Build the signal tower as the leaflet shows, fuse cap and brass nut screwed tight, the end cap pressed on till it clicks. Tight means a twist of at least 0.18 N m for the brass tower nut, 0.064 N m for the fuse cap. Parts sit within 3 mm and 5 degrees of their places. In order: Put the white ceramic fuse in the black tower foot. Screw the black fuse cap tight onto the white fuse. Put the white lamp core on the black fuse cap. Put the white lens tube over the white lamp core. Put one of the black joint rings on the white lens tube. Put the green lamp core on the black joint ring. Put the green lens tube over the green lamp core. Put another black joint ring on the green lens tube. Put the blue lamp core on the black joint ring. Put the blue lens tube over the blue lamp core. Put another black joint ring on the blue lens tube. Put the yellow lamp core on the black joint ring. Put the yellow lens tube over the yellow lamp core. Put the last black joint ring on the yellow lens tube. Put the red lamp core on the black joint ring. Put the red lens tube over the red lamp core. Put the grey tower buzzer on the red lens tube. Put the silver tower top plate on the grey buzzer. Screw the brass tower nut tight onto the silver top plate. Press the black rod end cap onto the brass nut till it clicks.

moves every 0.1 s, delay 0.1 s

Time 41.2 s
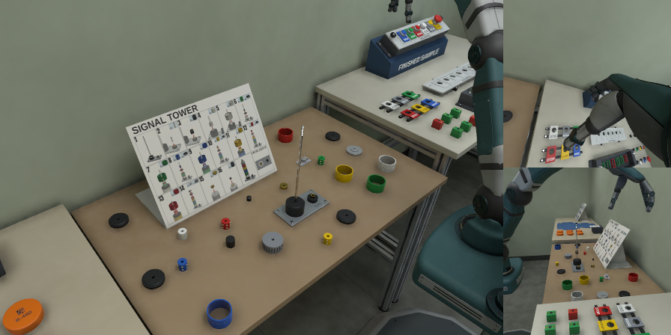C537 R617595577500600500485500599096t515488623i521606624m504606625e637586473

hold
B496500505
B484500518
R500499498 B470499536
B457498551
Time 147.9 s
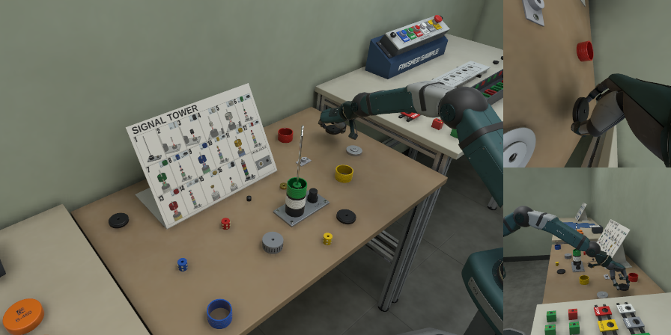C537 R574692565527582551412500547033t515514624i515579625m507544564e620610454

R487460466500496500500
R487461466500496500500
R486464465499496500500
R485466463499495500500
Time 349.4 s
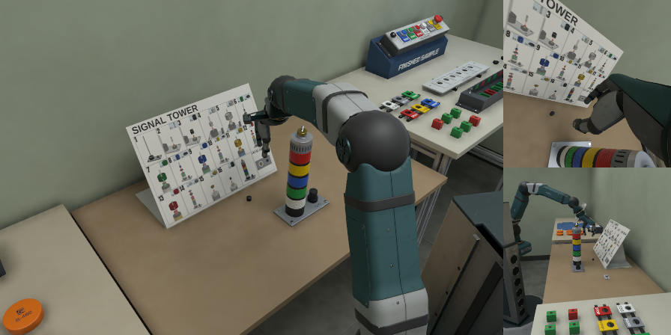C537 R506657477498600494477506597024t515520624i515574625m507544574e542580371

R486550507503495499500
R491543507503497499500
R496536507502498500500
R499527505
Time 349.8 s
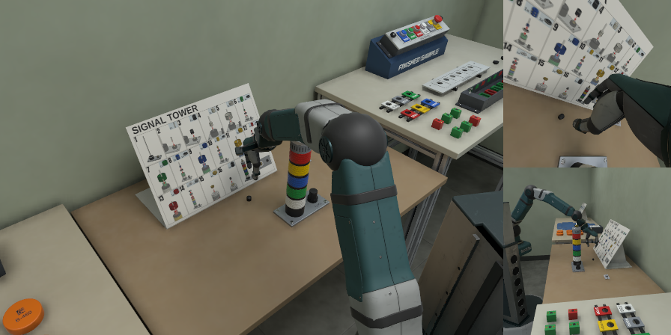C537 R500678481500600497470503595024t515520624i515574625m507544574e538586380

R501521503501500500500
R501511501
hold
hold
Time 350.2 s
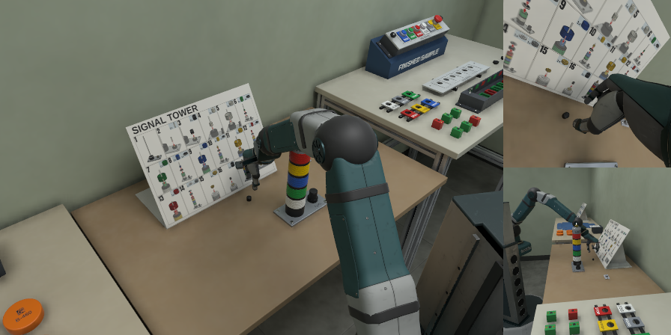C537 R500687482500600499469501595024t515520624i515574625m507544574e537589384

R499506499t500504500i500496500
R499513499
R498520499t500504500i500496500
R497524499501499500500
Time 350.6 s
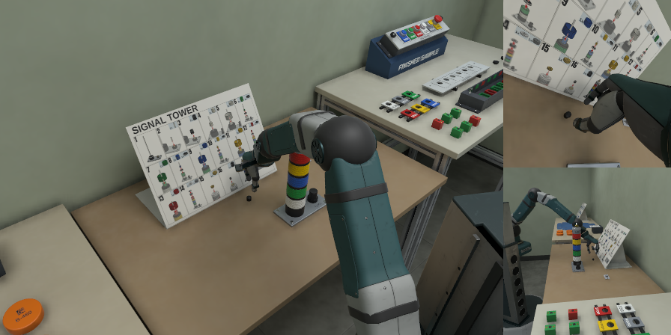C537 R500690482500600499469501595020t515523624i515571625m507544574e536590385

R497523499t501511498i501489498m500500499
R497519499t500504499i500496499m499500500
R498515499t501513497i501488497m500500498
R498511499t499495501i499505501m500500501
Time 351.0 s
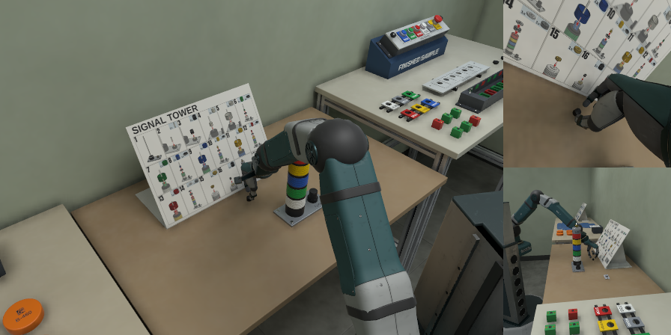C537 R499700482500600499468501595009t516530623i516564624m506544573e535594389

R499505499500500500500
R500502499t499491502i499508502
Rt500496501i500503501
hold
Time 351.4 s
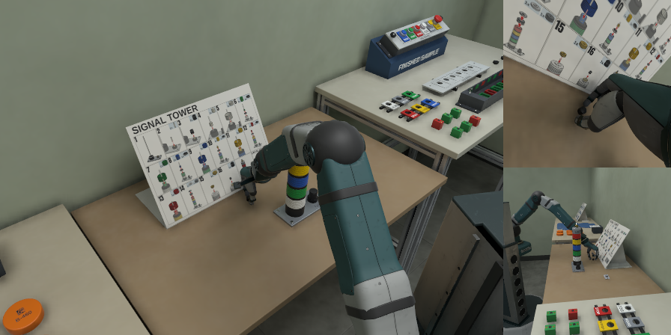C537 R498703481500600499468501595015t515526624i515568625m506544574e534595390

Rt500507500i500496500
R500500500t500507500i500495500
R500499500i500495500
Rt500505500i500495500
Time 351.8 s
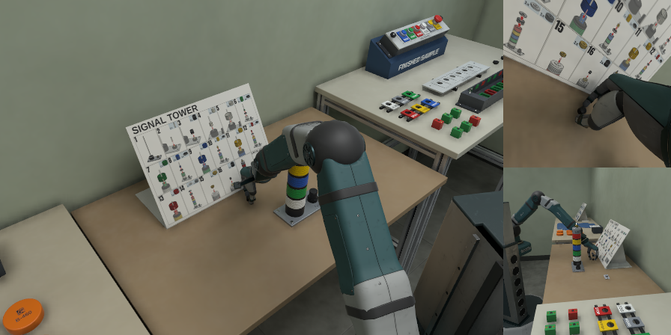C537 R499702481500600499468501595009t515530625i515565625m506544574e534595390

Rt500504500i500495500
Rt500504500i500495500
Rt500505500i500495500
Rt501505498i501495498
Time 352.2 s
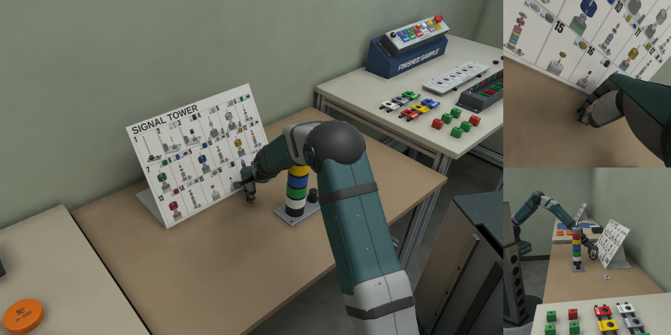C537 R499702481500600499468501595004t515534625i515561626m506544574e534595390

Rt501510496i502490496m500500497
Rt502514494i503486494
Rt501514495i502487495m500500497
Rm500500497
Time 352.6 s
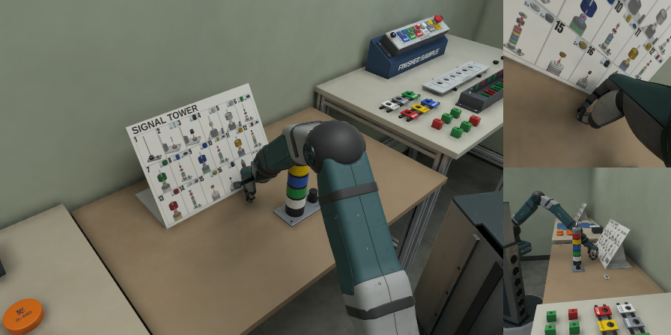C537 R499702481500600499468501595002t515535624i516559625m507544572e534595390

Rm500500497
Rt501509498i501492498m500500497
Rt501505499i501495499m500500497
Rm500500497
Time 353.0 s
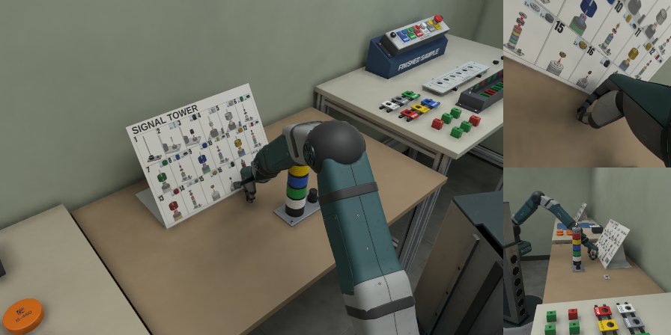C537 R499702481500600499468501595002t515535624i516559625m507544568e534595390

Rm500500497
Rm500500497
hold
hold
hold
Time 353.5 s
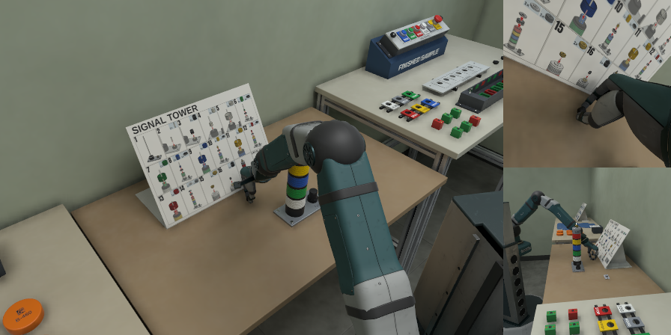C537 R499702481500600499468501595003t515534624i516560625m507544564e534595390

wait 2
R500490501
R499480500
R499468497500499500500
R498459493
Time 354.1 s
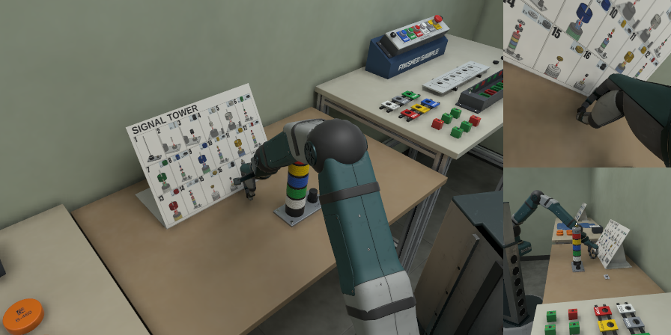C537 R498698482500600499468501595003t515534624i516560625m507544564e535593388

R499451490
R501448488
R503447489t501507498
R506447491t502508498i501492498m500501500
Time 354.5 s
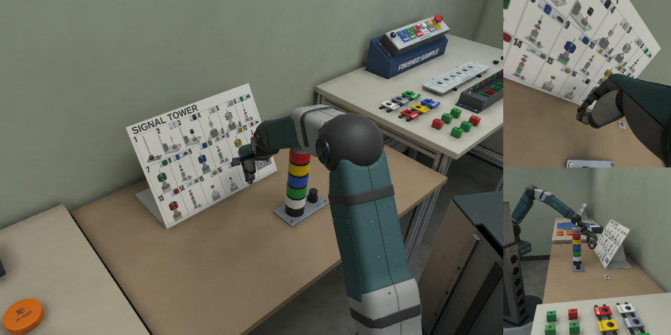C537 R498678478500600499467500595003t515534624i516560625m507544564e538585378

R509447494t502510497i501491497m500501499
R512447496500502500500t501511496i501489496
R515448497499503500500t501512496i502488496
R518449497499503500500t501514495i502487495
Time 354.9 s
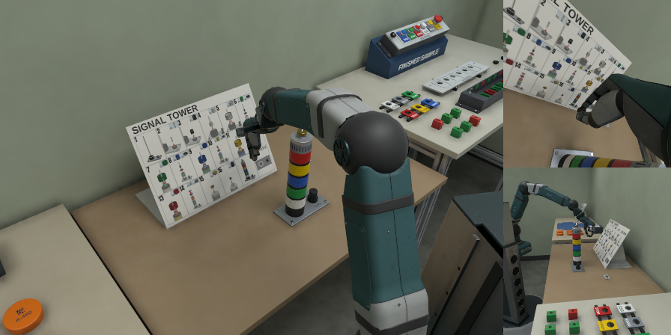C537 R502655475500600500469500595003t516535624i516559625m507545563e542578368

R522451497500503500500
R525452497500504500500t501511497i502489497
R528455495499505500500t501507498i501494498m500500499
R531459494499505500500t501508498i501492498
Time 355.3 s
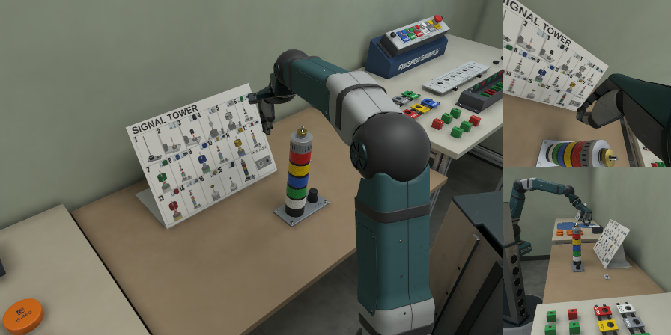C537 R511633473500600500474500597002t516535624i516559625m507545563e546575361

R533470492500506500500t501510497i501490497
R535483492500506500500t501511496i502489496
R532498493500506500500t501510497i502490497
R526509494499505500500t501508498i502492497
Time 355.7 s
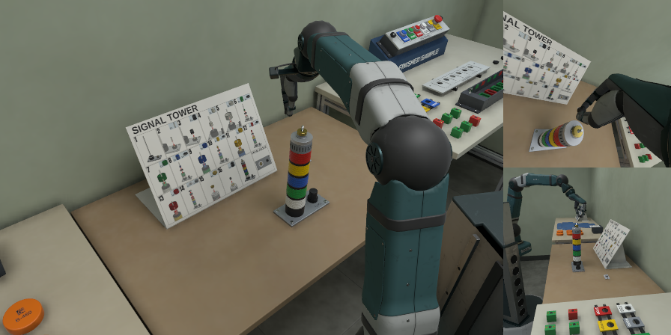C537 R524620470499600500483500598002t516535624i516559625m507545562e549573355

R517514496t500505499i500495499m500500501
R509514499500501499500i500495498
R503509500t501506498
R501503501m500500501
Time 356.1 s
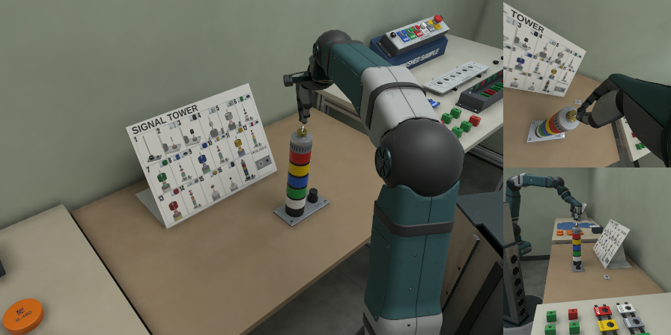C537 R532625468500600499488501599003t515534624i516560625m507545563e551572352

hold
hold
R500500499
R501502499
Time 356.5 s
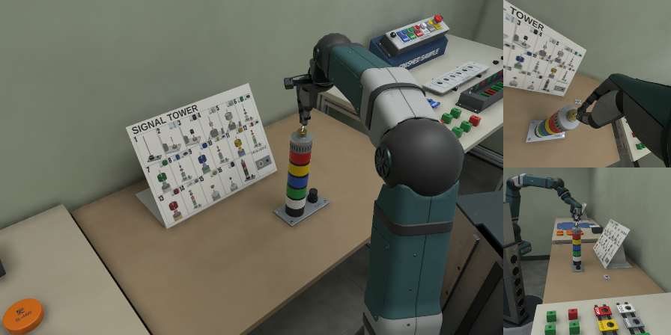C537 R532626468500600499487501599003t516535624i516560625m507545564e551572352

R502504499
R501505499
R500504500
R500504500
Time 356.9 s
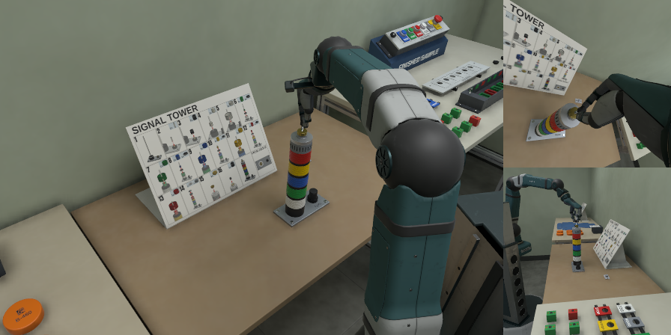C537 R532627467500600499488501599003t516535624i516560625m507545564e551572352

R500504500
R500504500
R500504500
R500503500
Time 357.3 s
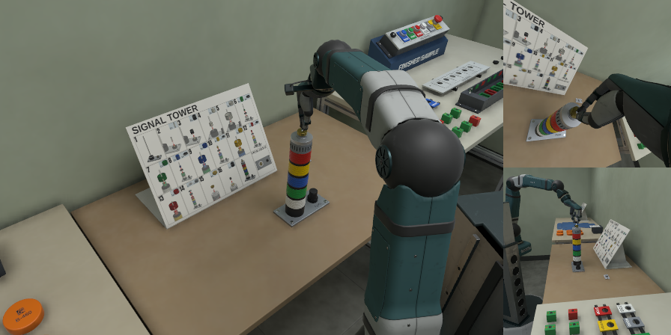C537 R532629468500600499488501599003t516535624i516560625m507545564e551572352

hold
hold
Rt500506499i501492498m500500501
R500501500t500510497i502488496
R500502500t500512496i502486495m499500500
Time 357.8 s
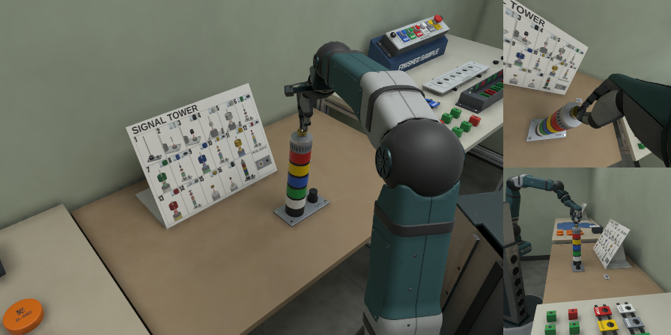C537 R532630468500600499488501599003t516535624i516560625m507545564e551572352

R500503499m500500499
R500504499t501512496
R500504500t502513496i503485495m500500499
R500505500t502516494i503482493
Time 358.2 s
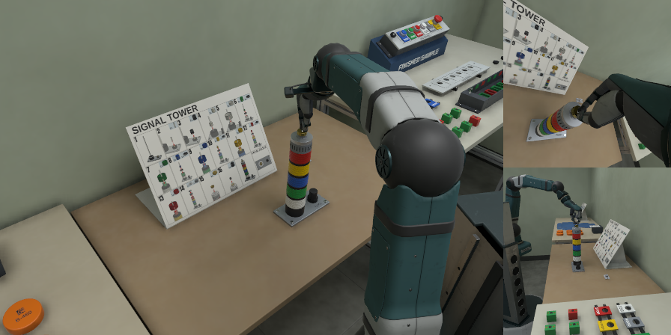C537 R532630468500600499488501599002t515536624i516559625m507545564e551572352

R500506500t502519493i503480492
R500507500t503522491i504477490
Rt503525489i505474488
Rt504527488i506472487
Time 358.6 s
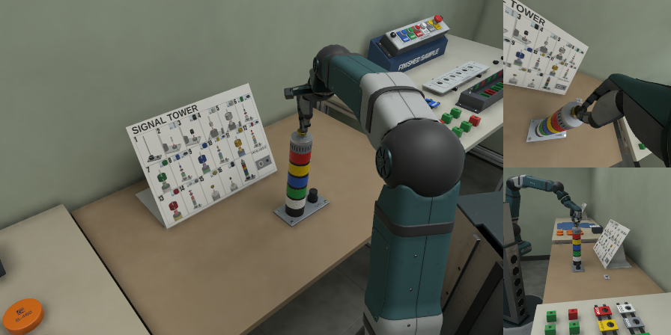C537 R532631468500600500488500599001t515536624i516559625m506545563e551572352

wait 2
R500504500
R500502500
R500500500
R500499499
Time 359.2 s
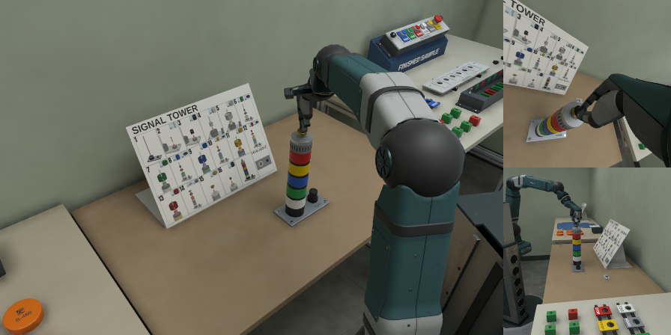C537 R532631468500600500488500599000t516536624i516559625m506545563e551572352

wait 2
Rt502521492i504478491
Rt500507498i501492498
Rt500499500i500501500
Rt500497500i499503500
Rt500495500i499504500
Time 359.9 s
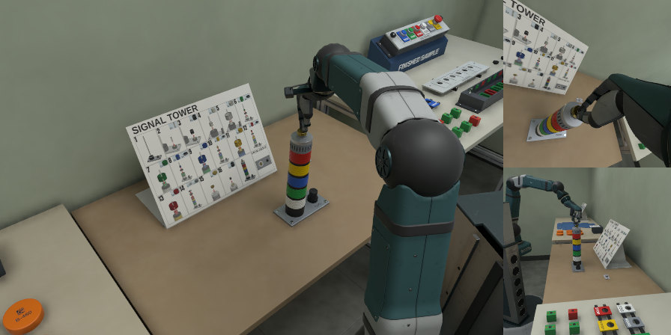C537 R532630468500600499488501599003t515535624i516561626m506545563e551572352

Rt500481500i499517499m500498503
Rt500471500i500529499m500497505
Rt500472500m500500506
Ri500515500m500500506
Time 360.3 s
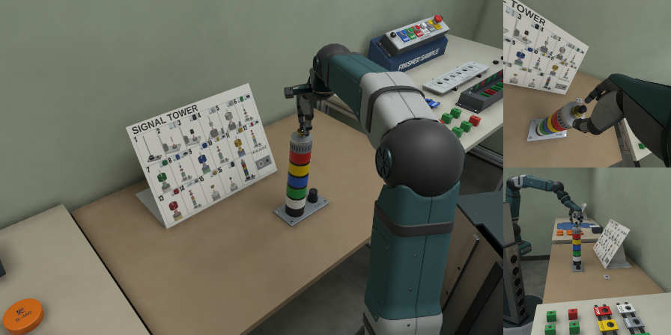C537 R532631467500600499488501599041t515510624i515587625m506543568e551572352

Rt500492500m500501506
Rm500500505
hold
R500498500
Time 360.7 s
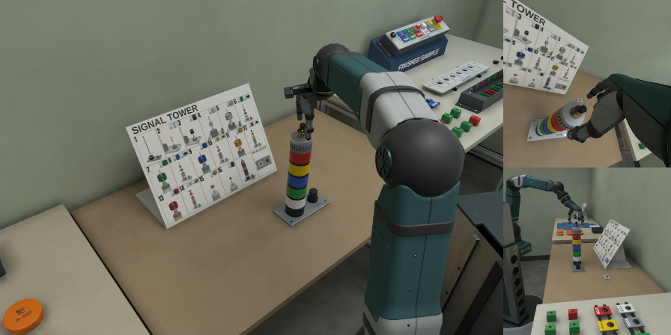C537 R532631468500600499488501599051t515501624i515592625m506543574e551572352

R501492500
R501484498
R502474492
R502467485
